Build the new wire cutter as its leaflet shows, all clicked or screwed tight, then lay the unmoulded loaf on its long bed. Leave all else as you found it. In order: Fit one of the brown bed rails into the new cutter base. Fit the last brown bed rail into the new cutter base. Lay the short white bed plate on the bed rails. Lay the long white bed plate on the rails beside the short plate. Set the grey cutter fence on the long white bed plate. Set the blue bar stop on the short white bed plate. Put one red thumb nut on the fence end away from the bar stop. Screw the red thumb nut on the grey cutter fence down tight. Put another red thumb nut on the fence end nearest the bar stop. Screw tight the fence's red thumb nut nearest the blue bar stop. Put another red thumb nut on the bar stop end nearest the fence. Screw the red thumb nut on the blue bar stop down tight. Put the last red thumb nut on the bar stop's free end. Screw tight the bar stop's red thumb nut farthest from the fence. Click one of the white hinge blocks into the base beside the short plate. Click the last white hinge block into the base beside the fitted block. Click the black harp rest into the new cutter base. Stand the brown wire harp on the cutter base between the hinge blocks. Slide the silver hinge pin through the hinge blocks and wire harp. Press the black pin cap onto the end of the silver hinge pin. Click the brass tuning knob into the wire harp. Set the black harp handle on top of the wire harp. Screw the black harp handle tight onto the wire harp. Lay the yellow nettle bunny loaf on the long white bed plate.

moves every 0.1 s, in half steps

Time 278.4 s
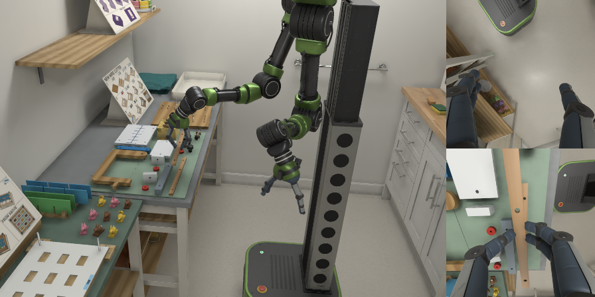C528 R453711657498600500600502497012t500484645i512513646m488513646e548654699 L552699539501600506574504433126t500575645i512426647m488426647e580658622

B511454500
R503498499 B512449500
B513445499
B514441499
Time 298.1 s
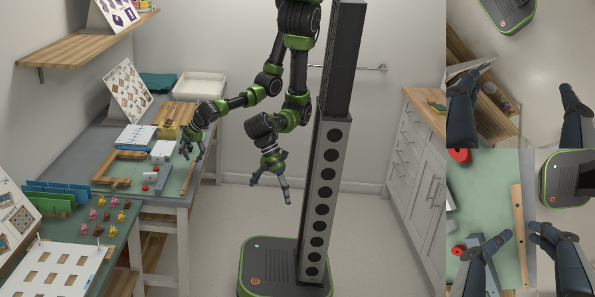C528 R469726655501600500600499491026t500478645i512521647m488521647e551656708 L543699550501600506572504431126t500575645i512426647m488426647e573659632

hold
hold
hold
R499496475i500501500m500501500
R499496445
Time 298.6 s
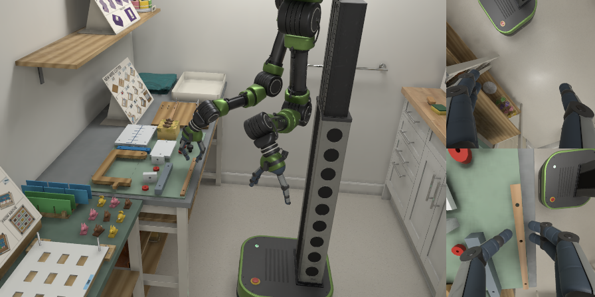C528 R469726654501600500600499491026t500478645i512521647m488521647e551656707 L543699550501600506572504431126t500575645i512426647m488426647e573659632

R498492418
R496492408
R499492416500502500500
R500494435
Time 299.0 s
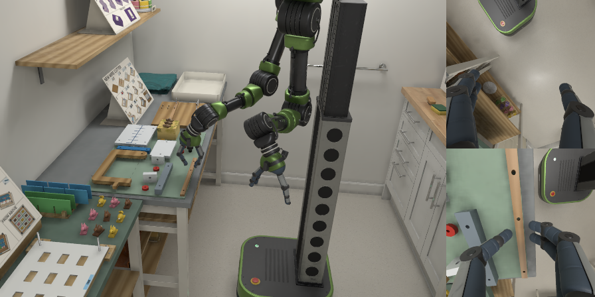C528 R467725640501600500600499491027t500478645i512522647m488522647e545652697 L543699550501600506572504431126t500575645i512426647m488426647e573659632

R501496462
hold
hold
hold
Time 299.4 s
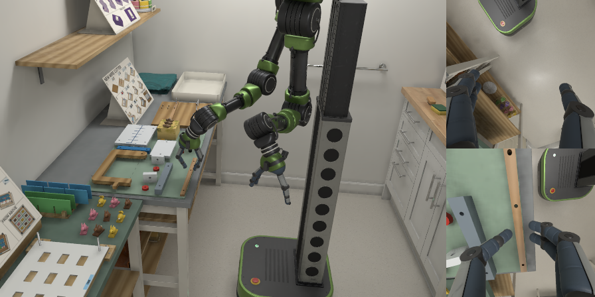C528 R467725635501600500600499490027t500478645i512522647m488522647e543650694 L543699550501600506572504431126t500575645i512426647m488426647e573659632

hold
hold
R500518500
R499538502499498502500
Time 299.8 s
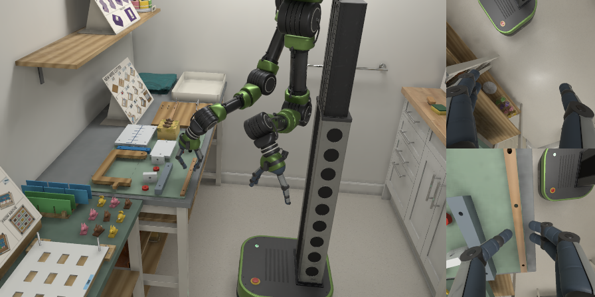C528 R467726634501600500600499490027t500478645i512522647m488522647e542649694 L543699550501600506572504431126t500575645i512426647m488426647e573659632

R501548503
R501544503
R504532502501500503500
R504524502501498507500
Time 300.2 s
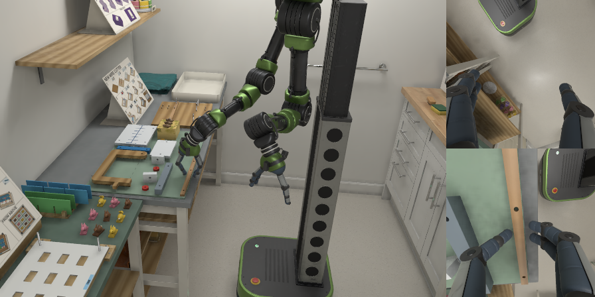C528 R467734635500600500600500491027t500478645i512522647m488522647e541648692 L543699550501600506572504431126t500575645i512426647m488426647e573659632

R506516501501498512500
R506512501501500516500
R506506501500500513500
hold
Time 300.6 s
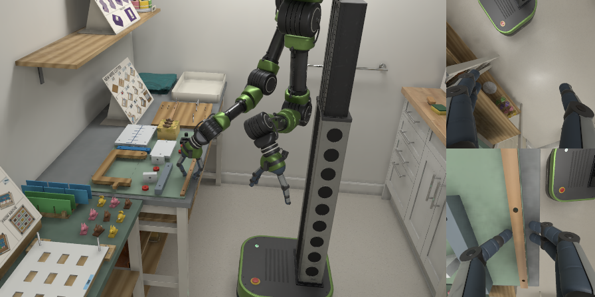C528 R467735635492600501599508491027t500477645i512522647m488522647e543649692 L543699550501600506572504431126t500575645i512426647m488426647e573659632

hold
Rt500503501i500495500m500495500
Rt500504501i500494500m500494500
Rt500504501m500494500
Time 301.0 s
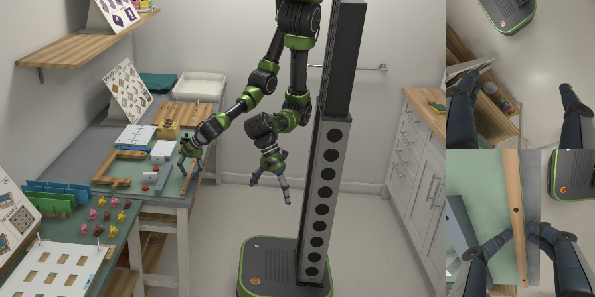C528 R467735635491600501599509492022t500479646i512517647m488518647e543649692 L543699550501600506572504431126t500575645i512426647m488426647e573659632

Rt500506500i500494500m500494500
R505504503t500507500i500494500m500494500
Rt500507499i500494500m500494500
Rt500503499i500498499m500498499
Rt500509496i500495497m500495497
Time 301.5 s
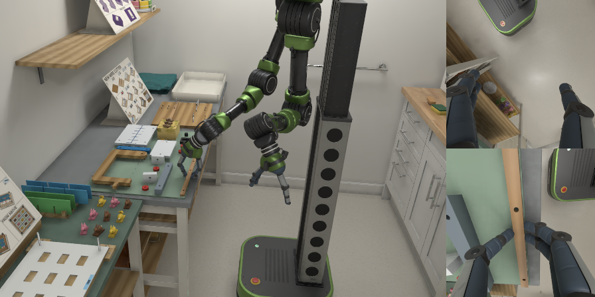C528 R467735634491600501599509492015t500481647i512513647m488513648e543649692 L543699550501600506572504431126t500575645i512426647m488426647e573659632

Rt500515494i500491496m500491496
Rt500519492i500488495m500488495
Ri500487495m500487495
hold
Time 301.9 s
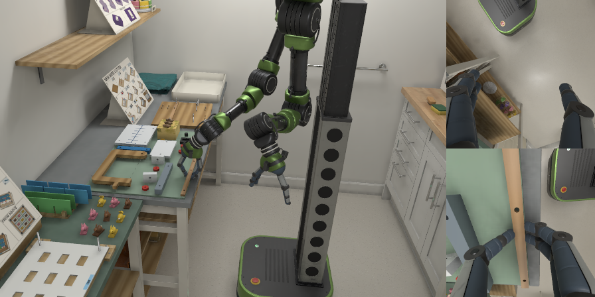C528 R467735634491600501599509492013t500483645i512513646m488513647e543649692 L543699550501600506572504431126t500575645i512426647m488426647e573659632

hold
R504492505
R504476505
R502452501
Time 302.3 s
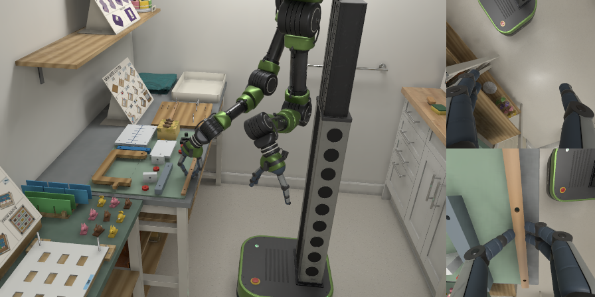C528 R467733635492600501599508492013t500483645i512513647m488513647e544650693 L543699550501600506572504431126t500575645i512426647m488426647e573659632

R498426499
R498400499
R498386499
R503410504
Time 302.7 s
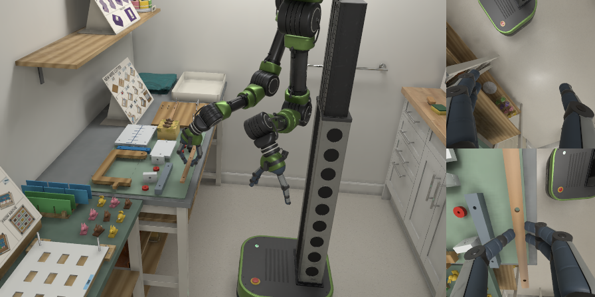C528 R467717634492600500599508491013t500483645i512513647m488513647e546652696 L543699550501600506572504431126t500575645i512426647m488426647e573659632

R506448505
R506478505
R505492503
Rt500516494m500486494
hold
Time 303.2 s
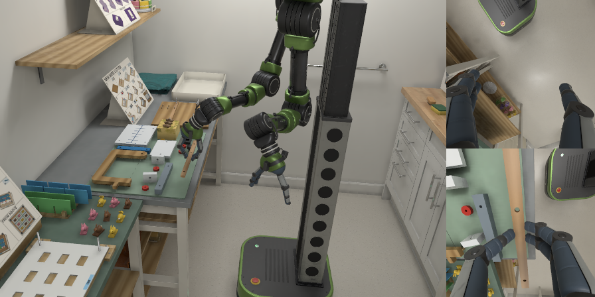C528 R467713635492600501599508492013t500483645i512513647m488513647e547652697 L543699550501600506572504431126t500575645i512426647m488426647e573659632

hold
hold
B500498500
B501494500
B501488500
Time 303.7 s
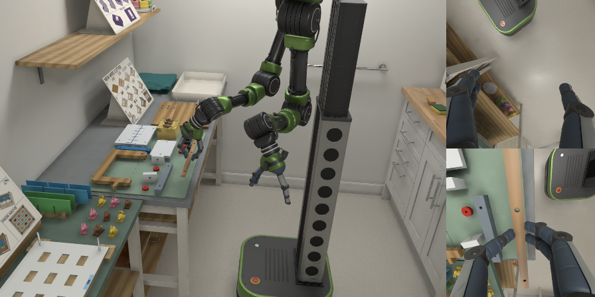C528 R467713636492600501599508492013t500483645i512513647m488513647e547652698 L543699551501600506572504431126t500575645i512426647m488426647e573659633

B502481500
B502475500
B503469501
B503463501
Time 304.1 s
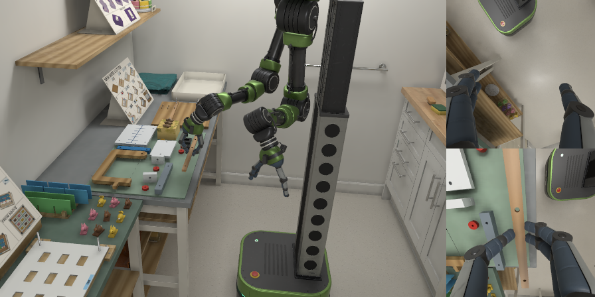C528 R467713648492600501599508492013t500483645i512513647m488513647e547652709 L543699564501600506573504431126t500575645i512426647m488426647e573658644

B504458501
B504453500
B505449500
B505444501
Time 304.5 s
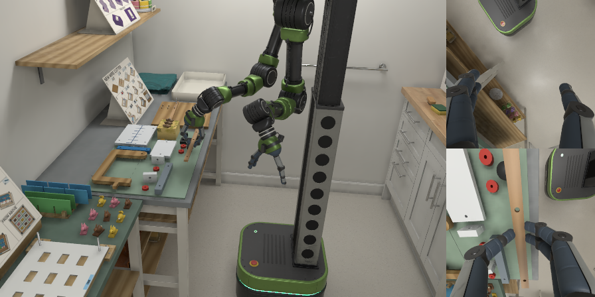C528 R467713669492600501599508492013t500483645i512513647m488513647e547652729 L543699585501600506573504431126t500575645i512426647m488426647e573659664

B506440501
B506437501
Rt500515495i500486494 B506435501
B506432501
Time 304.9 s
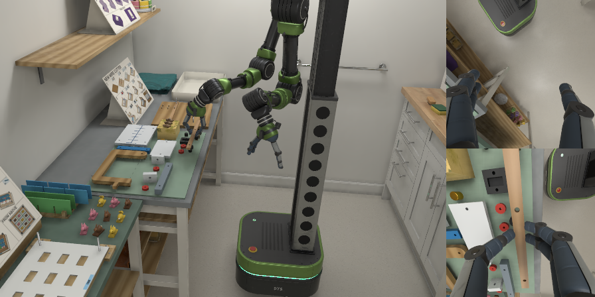C528 R467713697492600501599508492013t500483645i512513647m488513647e547652756 L543699613501600506573504432126t500575645i512426647m488426647e573658692

B506430501
B507428501
B507428501
B507428501
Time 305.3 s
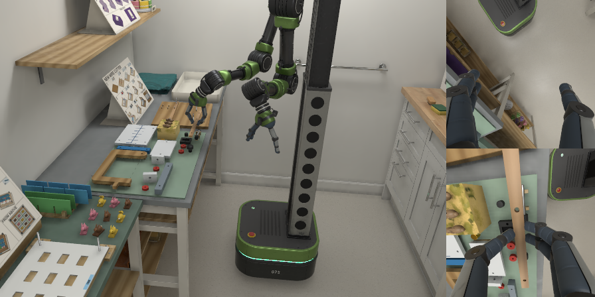C528 R467713729492600500599508492013t500483645i512513647m488513647e546652788 L543699645501600506573504432126t500575645i512426647m488426647e573659723

B506429501
B506429501
B506431501
B506433501
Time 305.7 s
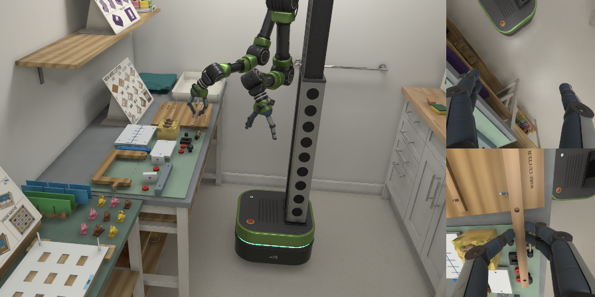C528 R467713759492600500599508493013t500483645i512513647m488513647e546652819 L544699676501600506573504432126t500575645i512426647m488426647e572659754

B506436500
B506439500
B506443501
B505447501
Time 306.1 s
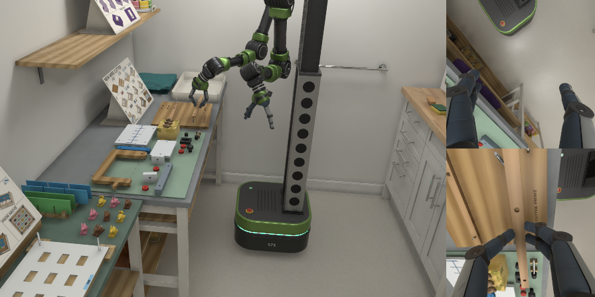C528 R466713786492600500599508493013t500483645i512513647m488513647e545652846 L543699703501600506573503432126t500575645i512426647m488426647e572659781

B504451501
B504456501
B504462500
B503468500
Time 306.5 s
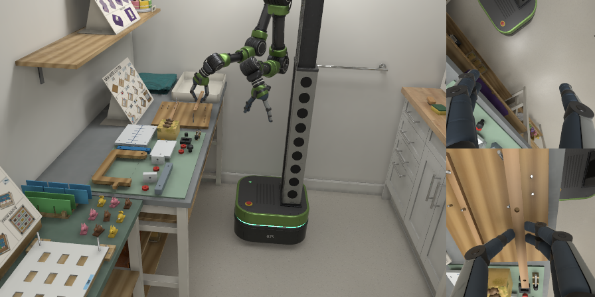C528 R466713804492600500599508493013t500483645i512513647m488513647e545652866 L543699721501600506573503432126t500575645i512426647m488426647e572659801

B502473500
B502479501
B502485500
B501492500
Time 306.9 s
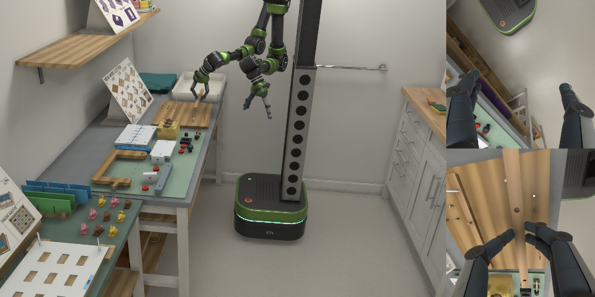C528 R466713813492600500599508493013t500483645i512513647m488513647e545652875 L543699730501600506574503432126t500575645i512426647m488426647e572659811

hold
hold
R493500474500498496500
R484500453500494491500
